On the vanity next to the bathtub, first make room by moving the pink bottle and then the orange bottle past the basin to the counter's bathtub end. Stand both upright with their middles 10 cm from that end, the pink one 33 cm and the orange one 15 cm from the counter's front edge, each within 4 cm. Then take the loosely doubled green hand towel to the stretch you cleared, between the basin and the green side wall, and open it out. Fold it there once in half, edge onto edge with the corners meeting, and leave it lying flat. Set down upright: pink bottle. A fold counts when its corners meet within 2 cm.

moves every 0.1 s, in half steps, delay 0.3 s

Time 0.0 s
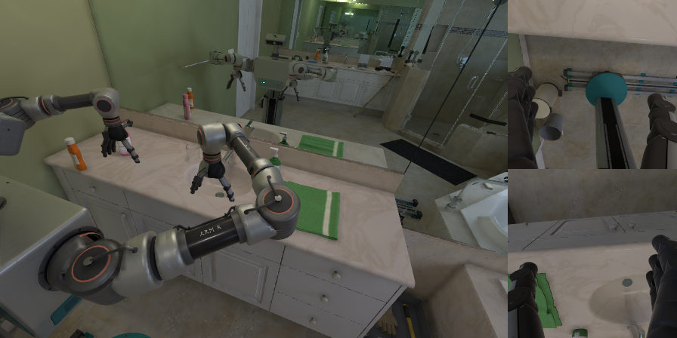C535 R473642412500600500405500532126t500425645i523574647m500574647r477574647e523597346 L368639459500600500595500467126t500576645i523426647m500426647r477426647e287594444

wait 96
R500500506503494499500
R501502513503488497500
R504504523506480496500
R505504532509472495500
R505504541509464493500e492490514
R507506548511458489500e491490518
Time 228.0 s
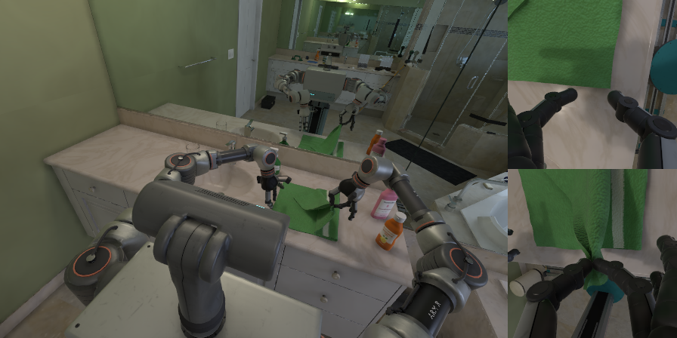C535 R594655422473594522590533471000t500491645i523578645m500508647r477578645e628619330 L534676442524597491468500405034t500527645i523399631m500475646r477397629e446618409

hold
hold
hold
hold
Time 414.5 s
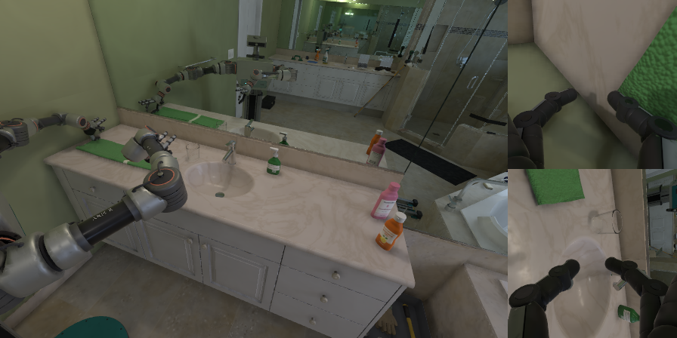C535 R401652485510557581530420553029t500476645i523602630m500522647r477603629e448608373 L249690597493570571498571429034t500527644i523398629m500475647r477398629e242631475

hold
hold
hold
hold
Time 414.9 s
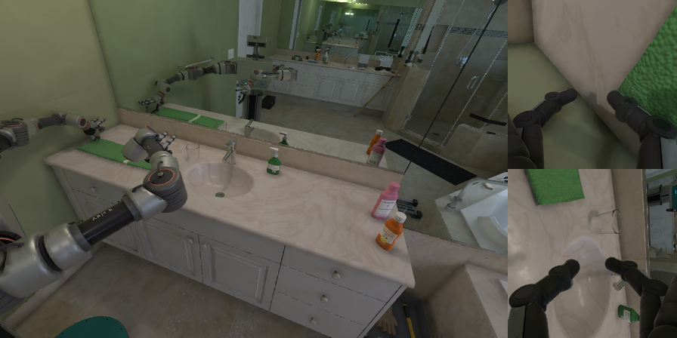C535 R401652485510557581530420553029t500476645i523602630m500522647r477603629e448608373 L249690597493571571498571429034t500526645i523398629m500475647r477398629e242631475

hold
hold
hold
hold
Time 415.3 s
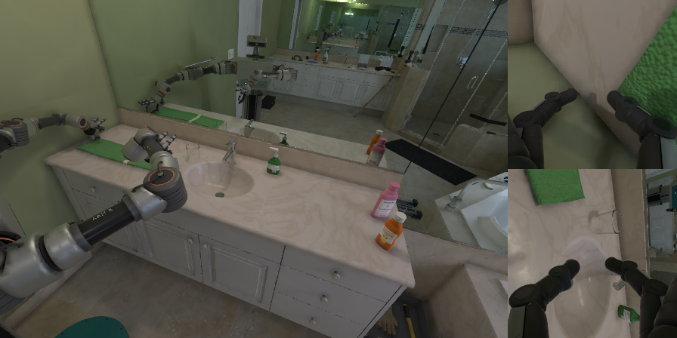C535 R401652485510557581530420553029t500476645i523602630m500522647r477603629e448608373 L249690597493571571498571429034t500526645i523398629m500475647r477398629e242631475

hold
hold
L499498502
L497490501
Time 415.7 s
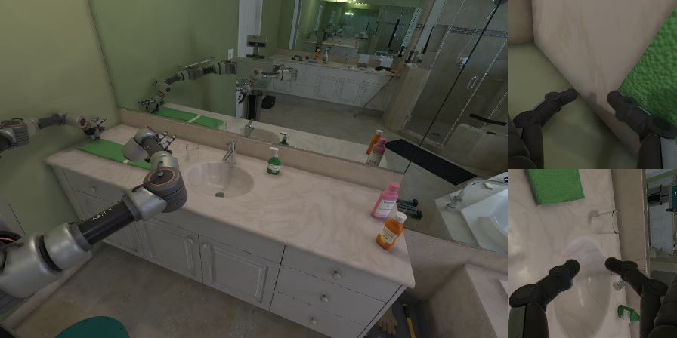C535 R401652485510557581530420553029t500476645i523602630m500522647r477603629e448608373 L249690597493571571498571429034t500526645i523398629m500475647r477398629e242631475

L498480499t500504500
L499470491501498498500
L500464478501496496500t500499499
L499466470502492494500t500497499
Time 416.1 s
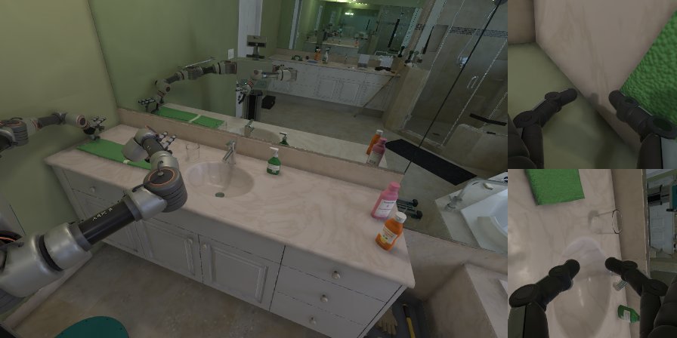C535 R401652485510558581530420553029t500476645i523602630m500522647r477603629e448608373 L248689597493571571498571429036t500529646i523398629m500475647r477398629e241631475

L500474474502492494500
L499482480501494496500t500497500
L500492489
hold
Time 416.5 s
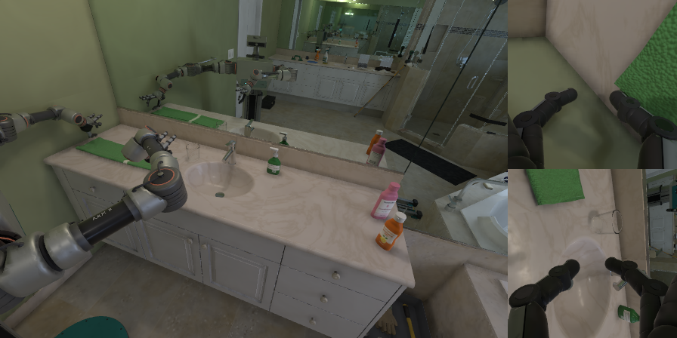C535 R401651485510557581530420553029t500476645i523602630m500522647r477603629e448608373 L248681591492569572504572431036t500529645i523398629m500475647r477398629e232624471

hold
hold
hold
hold
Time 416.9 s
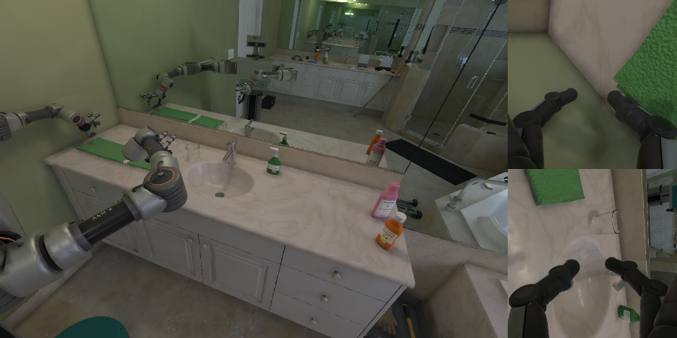C535 R401652485510558581530420553029t500476645i523602630m500522647r477603629e448608373 L248680590492569572505572431034t500527645i523398629m500475647r477398629e230624470

hold
hold
hold
hold
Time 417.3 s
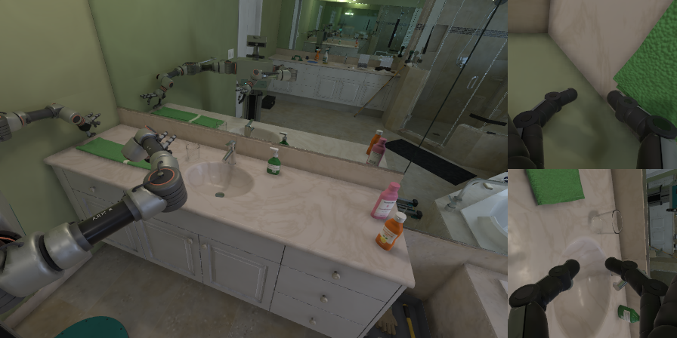C535 R401652485510558581530420553029t500476645i523602630m500522647r477603629e448608373 L248680590492569572505572431034t500527645i523398629m500475647r477398629e230624470

Lt500490502i500512510m500503502r500512509
Lt500473502i500541524m500506506r500541524
Lt500453495i500570527m500512508r500568526
Lt500444485i500575518m500515506r500576517
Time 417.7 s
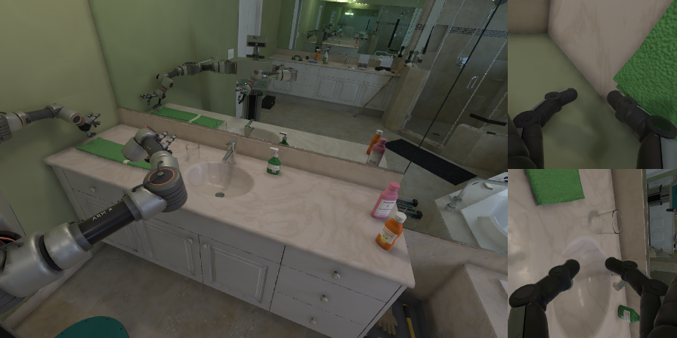C535 R401652485510558581530420553029t500476645i523602630m500522647r477603629e448608373 L248680590492569572505572431034t500526645i523398629m500475647r477398630e230624470

Lt500455482m500512503r500554506
Lt500471484m500510500
Lt500485490i500514498m500507500r500512499
Lt500491493i500511496m500518496r500511496
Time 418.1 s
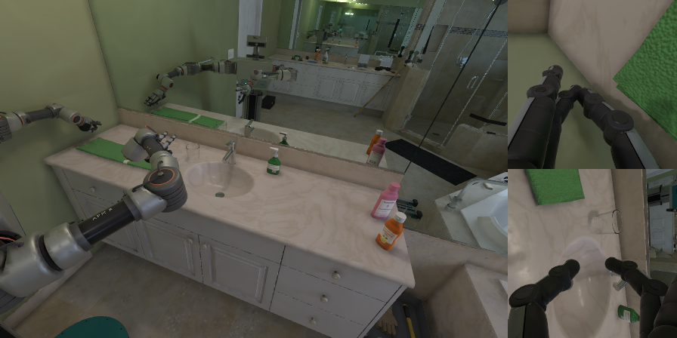C535 R401652485510558581530420553029t500476645i523602630m500522647r477603629e448608373 L248680590492569572505572431000t500486646i523467658m500476657r477467658e230624470

Lt500501497i500510485m500523484r500511485
Lt500512499i500506467m500522465r500508466
Lt500519501i500496459m500517456r500496459
Lt500517501i500491468m500513464r500490468
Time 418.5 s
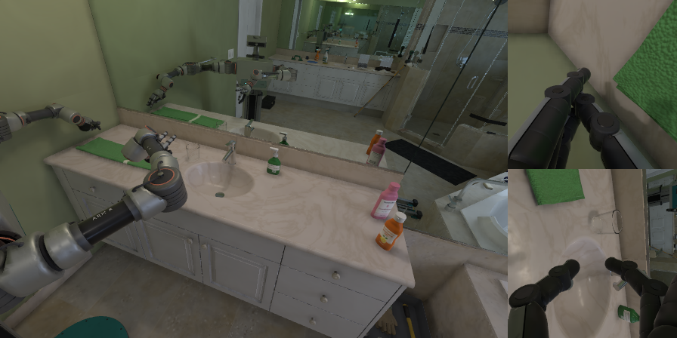C535 R401652485510558581530420553029t500476645i523602630m500522647r477603629e448608373 L248680590492569572505572431000t500482644i523491655m500471657r477491655e230624470

Lt500513502i500491484m500512472
Lt500508501
Lt500504500i500498498m500499495r500498498
Lt500502500m500501497
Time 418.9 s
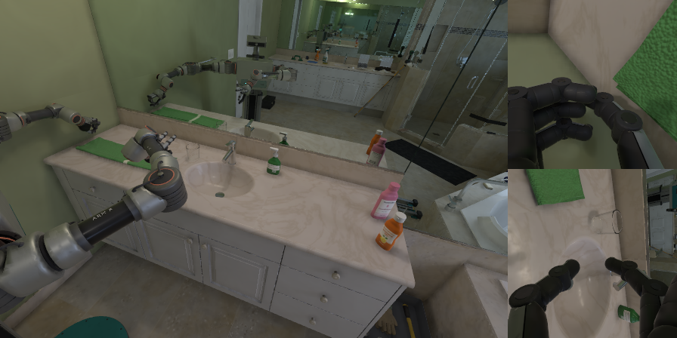C535 R401652485510558581530420553029t500476645i523602630m500522647r477603629e448608373 L248680590492569572505572431000t500496643i523492612m500487617r477492611e230624470

Lt500499500
Lt500500501
Lt500500501m500501499
hold
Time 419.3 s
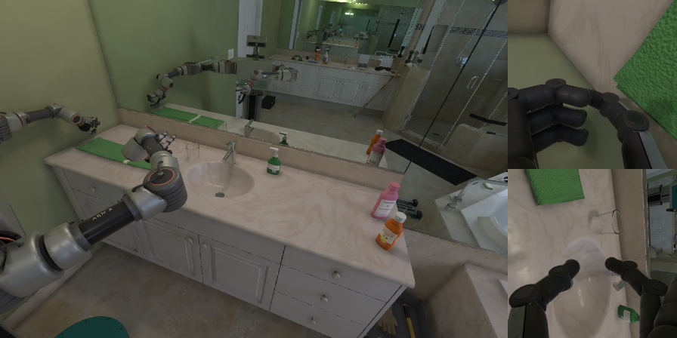C535 R401652485510558581530420553029t500476645i523602630m500522647r477603629e448608373 L248680590492569572505572431000t500501643i523489608m500487609r477489608e230624470

Lt500500501
Lm500501500
hold
Lm500501500
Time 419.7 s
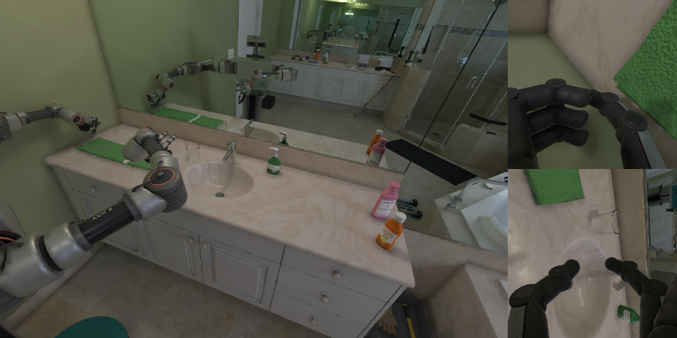C535 R401652485510558581530420553029t500476645i523602630m500522647r477603629e448608373 L248680590492569572505572431000t500501644i523489608m500488609r477489608e230624470

hold
hold
hold
hold
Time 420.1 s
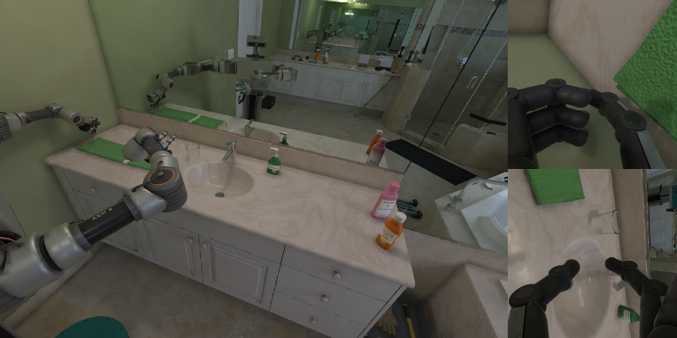C535 R401652485510558581530420553029t500476645i523602630m500522647r477603629e448608373 L248680590492569572505572431000t500500645i523489608m500489608r477489608e230624470

hold
hold
hold
hold
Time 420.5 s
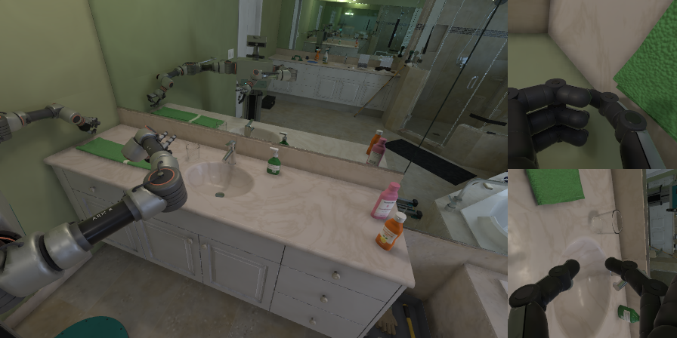C535 R401652485510558581530420553029t500476645i523602630m500522647r477603629e448608373 L248680590492569572505572431000t500500645i523489608m500489608r477489608e230624470

hold
hold
hold
hold
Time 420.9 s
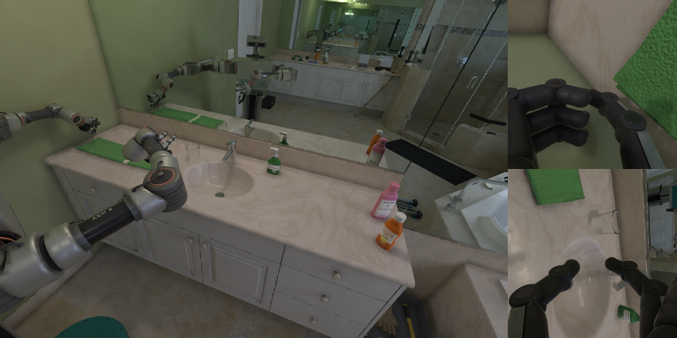C535 R401652485510558581530420553029t500476645i523602630m500522647r477603629e448608373 L248680590492569572505572431000t500500645i523489608m500489608r477489608e230624470

hold
hold
hold
hold
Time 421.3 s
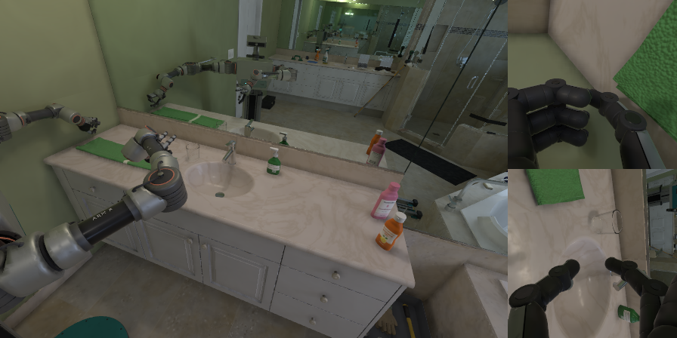C535 R401652485510558581530420553029t500476645i523602630m500522647r477603629e448608373 L248680590492569572505572431000t500500645i523489608m500489608r477489608e230624470

hold
hold
hold
hold
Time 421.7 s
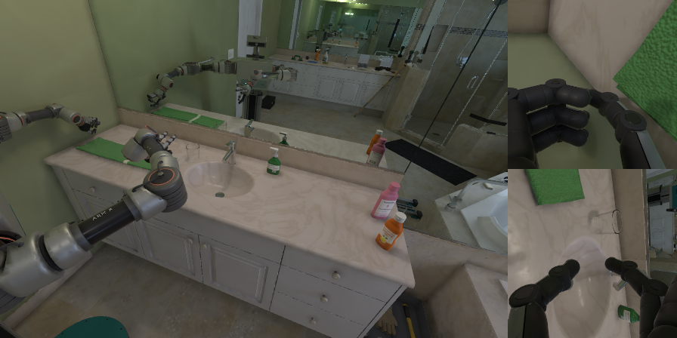C535 R401652485510558581530420553029t500476645i523602630m500522647r477603629e448608373 L248680590492569572505572431000t500500645i523489608m500489608r477489608e230624470

hold
hold
hold
hold
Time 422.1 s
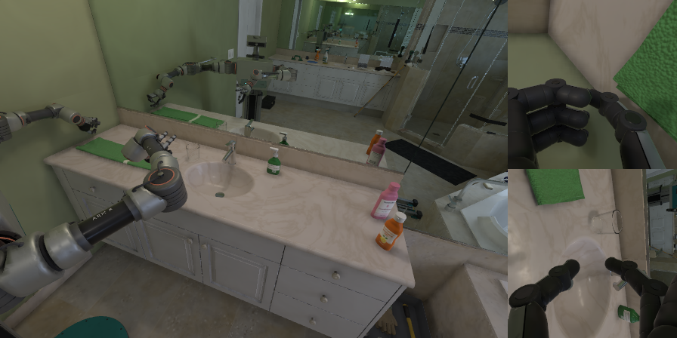C535 R401652485510558581530420553029t500476645i523602630m500522647r477603629e448608373 L248680590492569572505572431000t500500645i523489608m500489608r477489608e230624470

hold
hold
hold
hold
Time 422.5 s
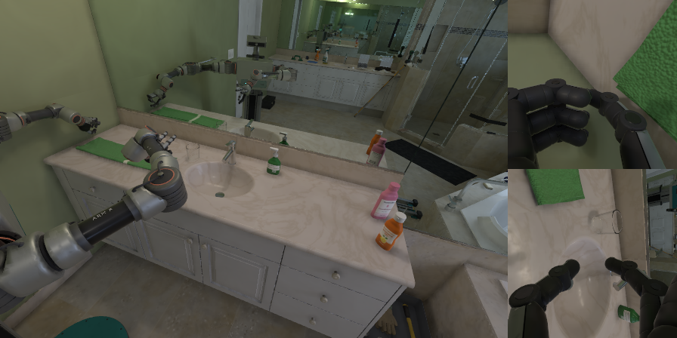C535 R401652485510558581530420553029t500476645i523602630m500522647r477603629e448608373 L248680590492569572505572431000t500500645i523489608m500489608r477489608e230624470

hold
hold
hold
hold
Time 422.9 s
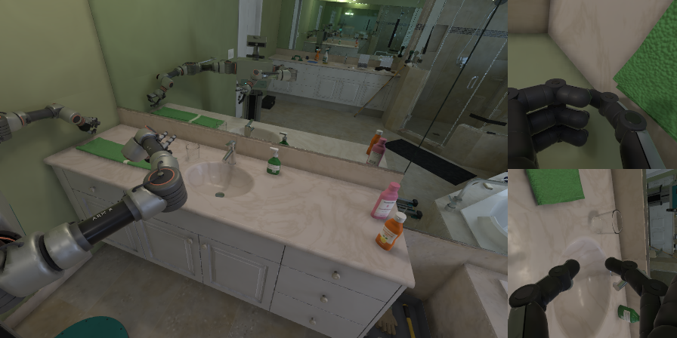C535 R401652485510558581530420553029t500476645i523602630m500522647r477603629e448608373 L248680590492569572505572431000t500500645i523489608m500489608r477489608e230624470

hold
hold
hold
hold
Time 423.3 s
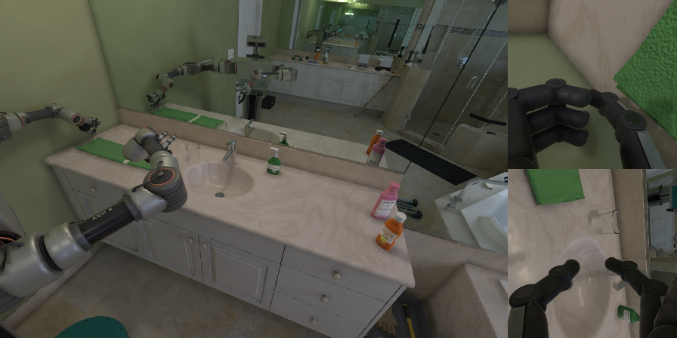C535 R401652485510558581530420553029t500476645i523602630m500522647r477603629e448608373 L248680590492569572505572431000t500500645i523489608m500489608r477489608e230624470

hold
hold
hold
hold
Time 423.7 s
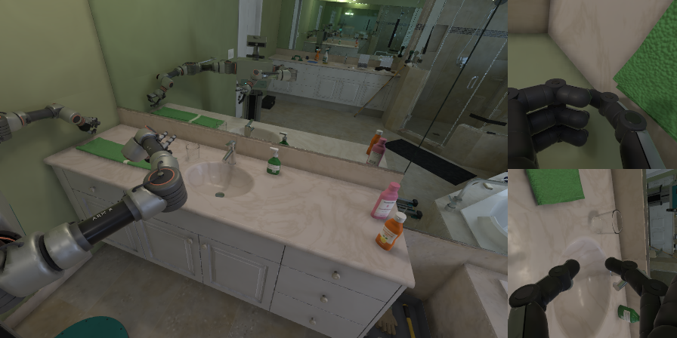C535 R401652485510558581530420553029t500476645i523602630m500522647r477603629e448608373 L248680590492569572505572431000t500500645i523489608m500489608r477489608e230624470

hold
hold
hold
hold
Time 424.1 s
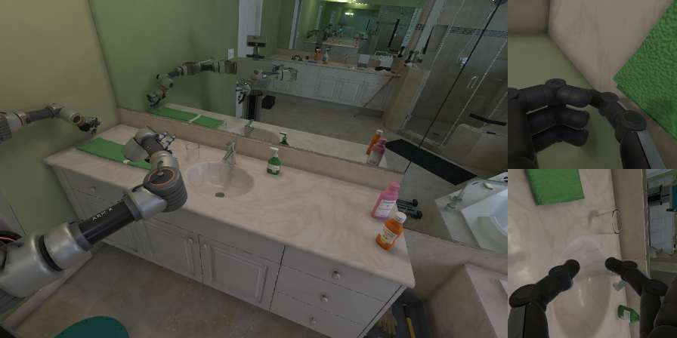C535 R401652485510558581530420553029t500476645i523602630m500522647r477603629e448608373 L248680590492569572505572431000t500500645i523489608m500489608r477489608e230624470

hold
hold
hold
hold
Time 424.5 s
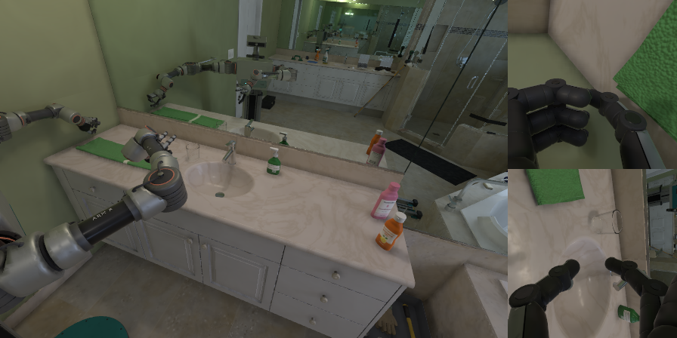C535 R401652485510558581530420553029t500476645i523602630m500522647r477603629e448608373 L248680590492569572505572431000t500500645i523489608m500489608r477489608e230624470

hold
hold
hold
hold
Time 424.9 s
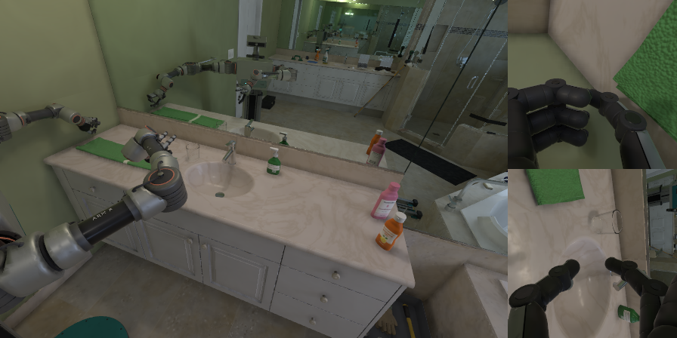C535 R401652485510558581530420553029t500476645i523602630m500522647r477603629e448608373 L248680590492569572505572431000t500500645i523489608m500489608r477489608e230624470

hold
hold
hold
hold
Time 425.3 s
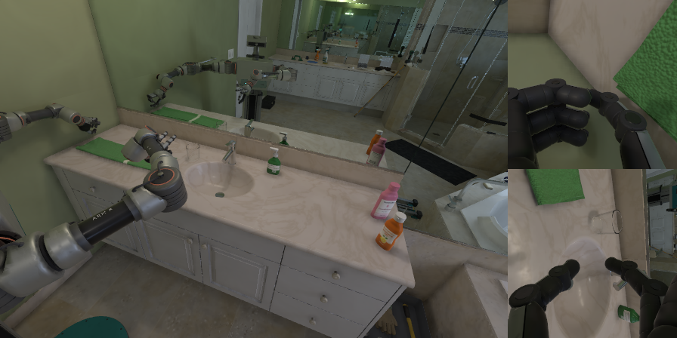C535 R401652485510558581530420553029t500476645i523602630m500522647r477603629e448608373 L248680590492569572505572431000t500500645i523489608m500489608r477489608e230624470

hold
hold
hold
hold
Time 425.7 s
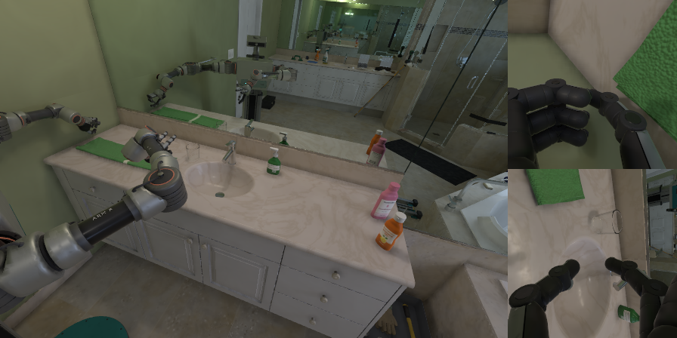C535 R401652485510558581530420553029t500476645i523602630m500522647r477603629e448608373 L248680590492569572505572431000t500500645i523489608m500489608r477489608e230624470

hold
hold
hold
hold
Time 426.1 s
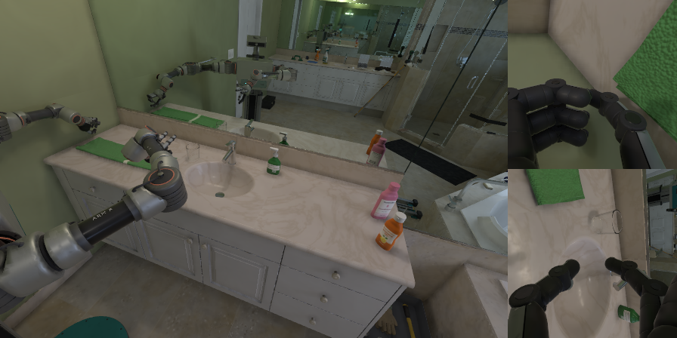C535 R401652485510558581530420553029t500476645i523602630m500522647r477603629e448608373 L248680590492569572505572431000t500500645i523489608m500489608r477489608e230624470

hold
hold
hold
hold
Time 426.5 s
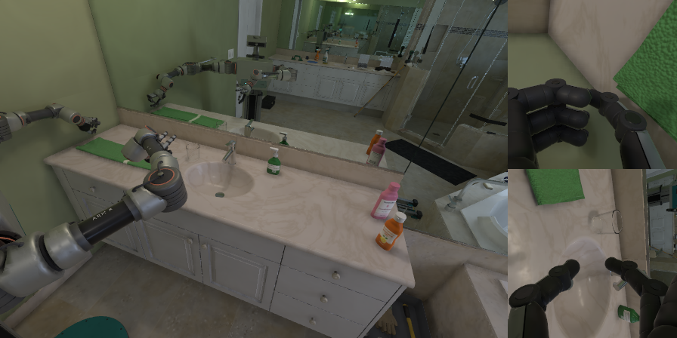C535 R401652485510558581530420553029t500476645i523602630m500522647r477603629e448608373 L248680590492569572505572431000t500500645i523489608m500489608r477489608e230624470

hold
hold
hold
hold
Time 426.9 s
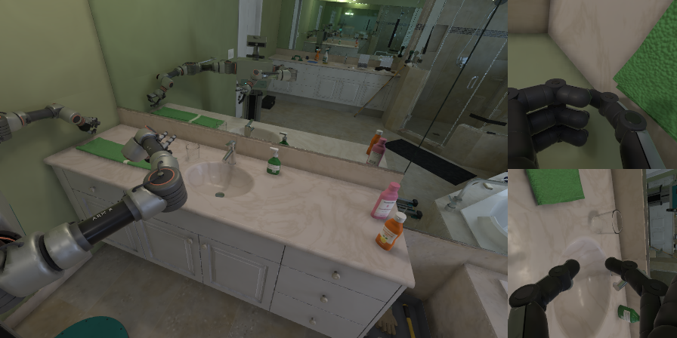C535 R401652485510558581530420553029t500476645i523602630m500522647r477603629e448608373 L248680590492569572505572431000t500500645i523489608m500489608r477489608e230624470

hold
hold
hold
hold
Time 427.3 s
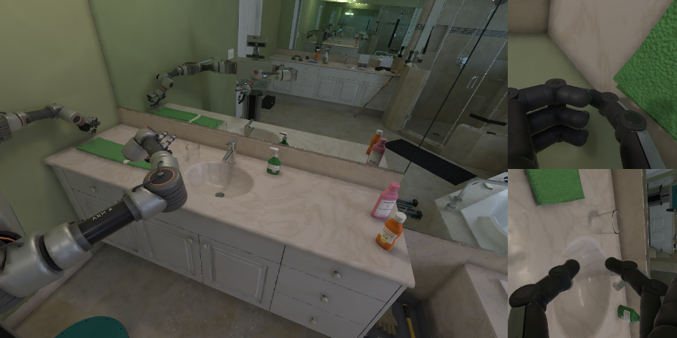C535 R401652485510558581530420553029t500476645i523602630m500522647r477603629e448608373 L248680590492569572505572431000t500500645i523489608m500489608r477489608e230624470

hold
hold
hold
hold
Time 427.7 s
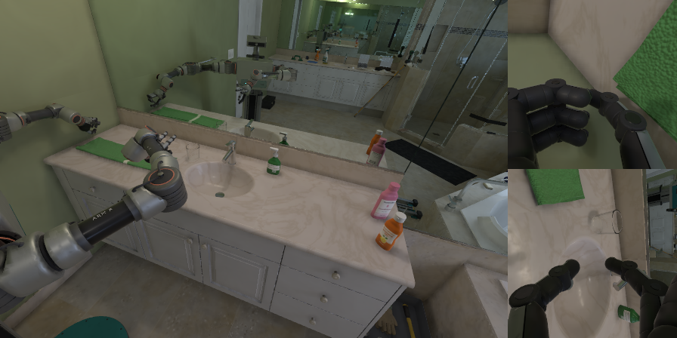C535 R401652485510558581530420553029t500476645i523602630m500522647r477603629e448608373 L248680590492569572505572431000t500500645i523489608m500489608r477489608e230624470

hold
hold
hold
hold
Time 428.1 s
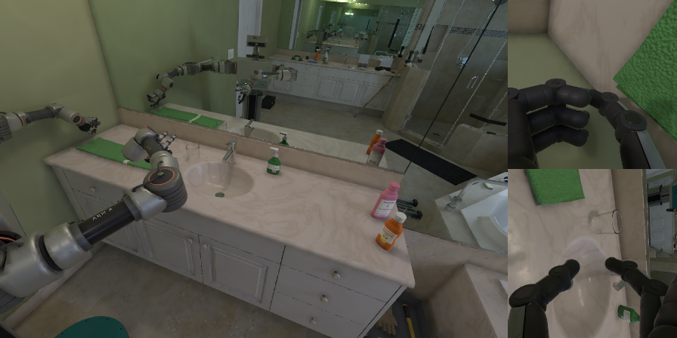C535 R401652485510558581530420553029t500476645i523602630m500522647r477603629e448608373 L248680590492569572505572431000t500500645i523489608m500489608r477489608e230624470

hold
hold
hold
hold
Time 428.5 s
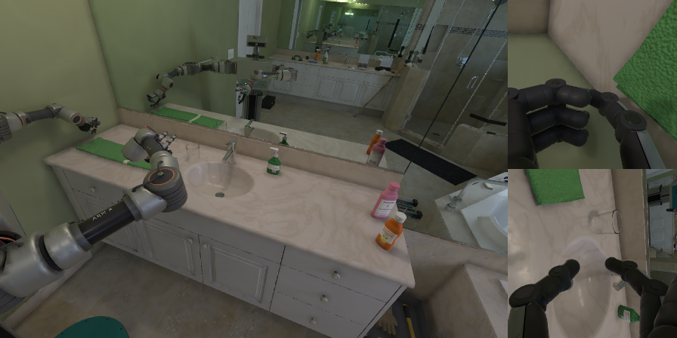C535 R401652485510558581530420553029t500476645i523602630m500522647r477603629e448608373 L248680590492569572505572431000t500500645i523489608m500489608r477489608e230624470

hold
hold
hold
hold
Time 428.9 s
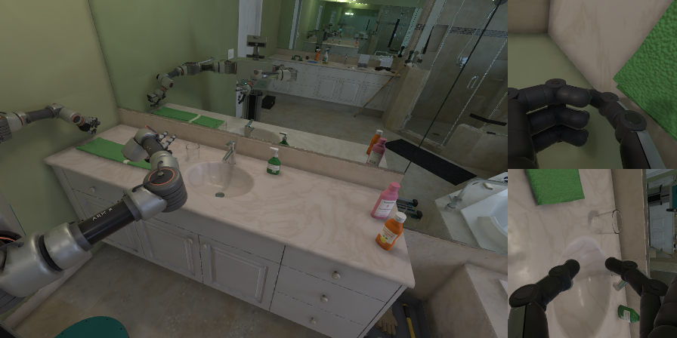C535 R401652485510558581530420553029t500476645i523602630m500522647r477603629e448608373 L248680590492569572505572431000t500500645i523489608m500489608r477489608e230624470

hold
hold
hold
hold
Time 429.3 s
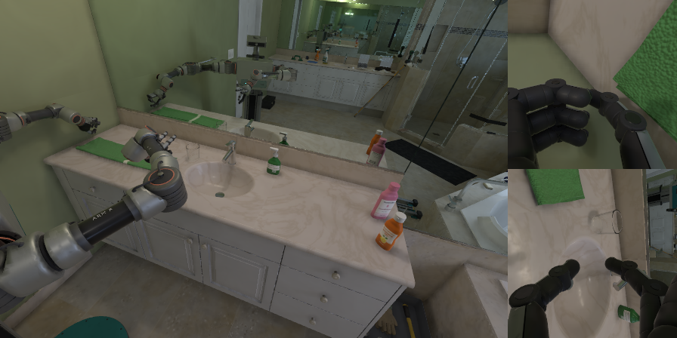C535 R401652485510558581530420553029t500476645i523602630m500522647r477603629e448608373 L248680590492569572505572431000t500500645i523489608m500489608r477489608e230624470

hold
hold
hold
hold
